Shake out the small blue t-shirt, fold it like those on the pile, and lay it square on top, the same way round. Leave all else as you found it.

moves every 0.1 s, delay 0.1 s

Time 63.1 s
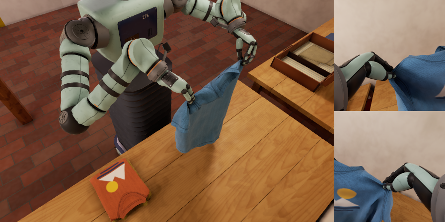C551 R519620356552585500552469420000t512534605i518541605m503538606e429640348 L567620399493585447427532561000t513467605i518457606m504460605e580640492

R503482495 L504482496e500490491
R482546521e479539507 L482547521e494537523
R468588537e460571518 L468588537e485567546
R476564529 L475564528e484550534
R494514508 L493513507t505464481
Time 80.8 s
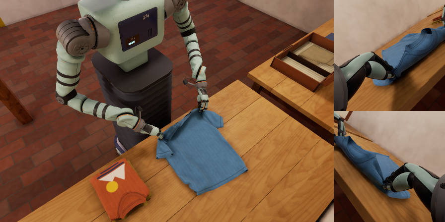C551 R492728388544589509578467446000t512534605i518541605m503538606e385684416 L543728429486589458456532584000t511464605i519458606m504458605e530679538

hold
hold
hold
hold
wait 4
R499500500500500498500 L499500501498501500500
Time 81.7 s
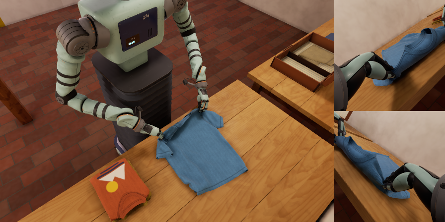C551 R492728388544589509578467446000t512534605i518541605m503538606e385684416 L543728429486589458456532584000t511464605i519458606m504458605e530679538

R498501501499499496500 L499501502495502499500
R498502502498497495500 L498502503493503498500
R497503503497496494500 L497503504493503498500
R497504502497496492500 L498504504492503498500
R497504502497496492500 L498503504492504498500
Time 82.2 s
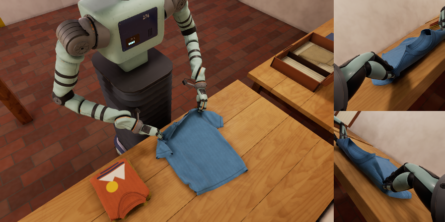C551 R491730389552585508576458451000t512534605i518541605m503538606e383683414 L542730430486585449460542581000t511465605i519458605m504458605e530677539

R496503502497496492500 L497503504492504498500
R496504503497496493500 L497504503492504498500
R497504502498497494500 L498503503493503498500
R498502501499498495500 L499502502495502499500
hold
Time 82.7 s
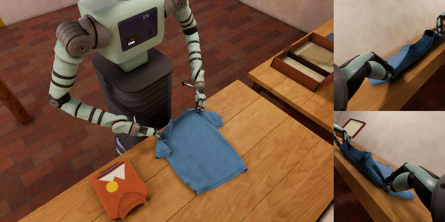C551 R490732390563578508573445458000t512534605i518541605m503538606e381681409 L541732432486577438467555577000t511465605i519458605m504458606e533676540

L500499500499501500500
R500500500
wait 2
Rt505532482i497479488m501489493 Lt506467482i496522488
Rt503521489i498488494m501497496 Lt504478489i498513493m500504496
Rt501499498i500507500m500513499 Lt502502498i499492501m500489500
Rt501483500i500521500m500520500 Lt502518500i500482501m500482500
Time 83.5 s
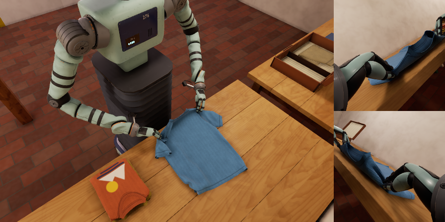C551 R490732390563577508572444459000t512534605i518541605m504539606e380681409 L541732432485576437468556576000t511465605i518458605m504458605e534676539

Rt500479500i500521500m499523501 Lt502522500i501479500m500483500
Rt500480500i499519499m500517500 Lt501521500i501482499m500485500
Rt500488500i499508500m500508500 Lt500512500i500492499m500493500
Rt499490500i499502500 Lt500511500
Rt499490501 Lt499511501
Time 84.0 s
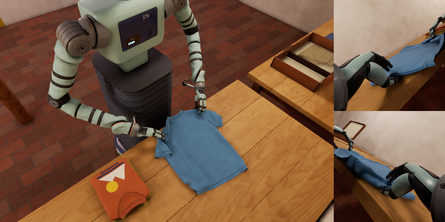C551 R490732390564577508572444459030t513521603i518563605m503563605e381681408 L541732432485576437468556576029t513479604i518437606m503438605e534676539

Rt499489501 Lt499512501
Rt499488502 Lt499512501
Rt499488502 L499501501t499513501
Rt498487501 Lt499514501
Rt498486501 Lt499515501
Lt498515501
R499501501t498485501 Lt498516501
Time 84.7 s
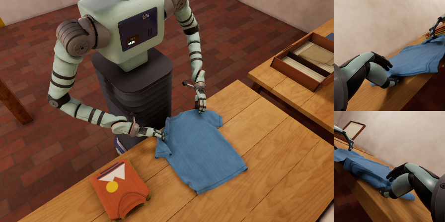C551 R490731390564577508572444459033t513519604i517564605m504564606e381681408 L541731432485576437468557576033t514481603i518436605m503436605e534676540

R496499503t498484501 L498500505t498516501
R492496504 L497498510501500499500t498517501
R491492503499500502500t498485500 L498494511502500499500
R492487502499499504500 L498490509504500499500t497515500
R495482501498499506500t499496499 L499484506506500498500t498510500
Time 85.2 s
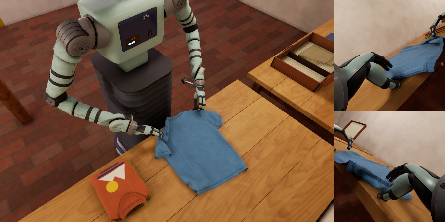C551 R487729392562578507574446460046t512506605i517564605m504564606e378679410 L540729436486578439469555578043t513492605i518436605m503436605e533674543

R497479500498499509500t500508500 L500479503509501497500t500496500
R497478499498499510500t501511500 L501476501510501496500t501489500
R498477498497499510500t501510500 L501475501510501496500t501488500
R498477497498500511500 L502475501510500497500
R497477495499501511500 L503475501510500497500t500496500
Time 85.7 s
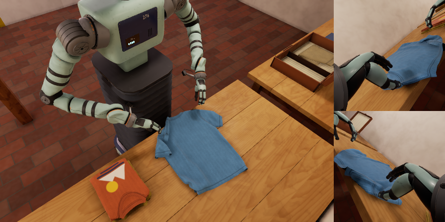C551 R485718391547588505583458463039t512513605i517564605m504564606e374677410 L540718438490588454473542586039t512488605i518436605m503436605e535669548

R495476493499501511500 L505475501511500497500
R495476490499500511500 L507476502511499498500
R494477488499500511500 L509476501510499498500
R493476486499501510500 L510475501511499498500
R491475485499501511500 L512475501511499498500
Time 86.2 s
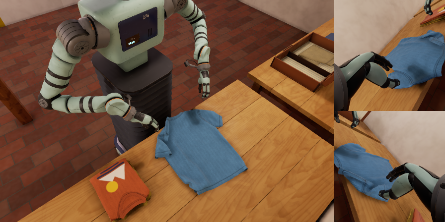C551 R481705386528596502589475463037t513514605i517564605m504564606e375676403 L544705439495596472473525593037t512486605i518436605m503436605e543665547

R491475483500501511500 L513475501511499498500
R490476481500501511500 L515475502511499497500
R490476480499501511500 L516475502510500497500
R491478481499501510500 L515478501509500498500
R492481483499501508500 L513481501508499499500
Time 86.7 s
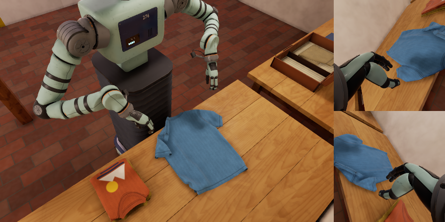C551 R475692376508600500592493461037t513514605i517564605m504564606e379671386 L552692441499600492472508596037t512486605i518436605m503436605e558656540

R493485487500500506500 L509485501506499499500
R495489491500500504500 L506489501504500499500
R497493495 L503494501
R498497499500500501500 L501497501501500500500
R499499501
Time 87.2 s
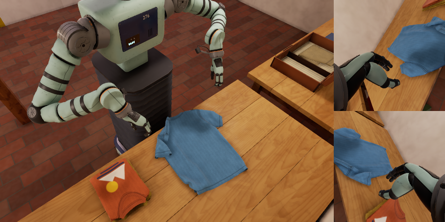C551 R473687370500600500592500461037t513514605i517564605m504564606e381664376 L557687441501600500472500596037t512486605i518436605m503436605e565650536

L499499501
hold
hold
hold
L498499501
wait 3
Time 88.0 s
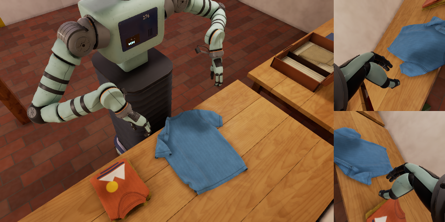C551 R473687370500600500592500461037t513514605i517564605m504564606e381664376 L556687442500600501472499596037t512486605i518436605m503436605e566649536

B502500495
B505501482
B510501465
B514501451
B517501443
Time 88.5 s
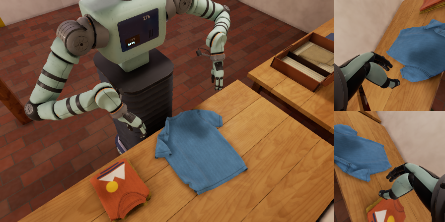C551 R467687368500600500589500454037t513514605i517564605m504564606e378664379 L556687433501600500479500598037t512486605i518436605m503436605e571649528

B516501444
B514501453
B509501467
B504501485
hold
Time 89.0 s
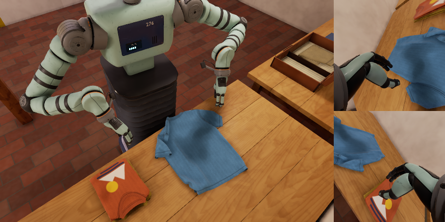C551 R456687362499600500580501440037t513514605i517564605m504564606e368664390 L555687410500600501496499600037t512486605i518436605m503436605e586649501

hold
hold
hold
hold
hold
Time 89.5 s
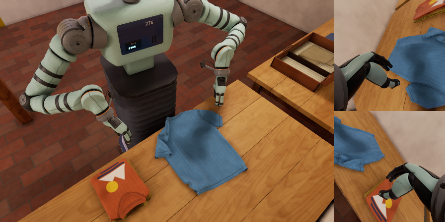C551 R456687362500600500580500440037t513514605i517564605m504564606e368664390 L554687411501600501496499600037t512486605i518436605m503436605e586649500

hold
hold
R499500501e498498497 L499500501
R500506501e495496492 L500506501e505500498
R500514500e494499488 L500514500e508502497
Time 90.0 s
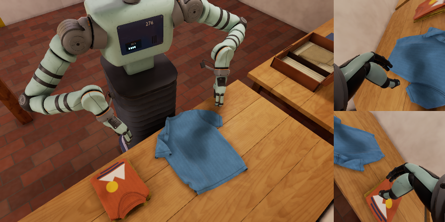C551 R456688362500600500580500440037t513514605i517564605m504564606e368664389 L554688411501600501496499600037t512486605i518436605m503436605e586650500

R500521500e498515495 L500521500e507509497
R501526500501500500500e518559527 L500525500e506514497
R500527500502500501500e522564532 L500523501e505515497
R498525501e511539515 L499519501e504516497
R499524501501500501500e503525503 L499519500500500500500e494535501
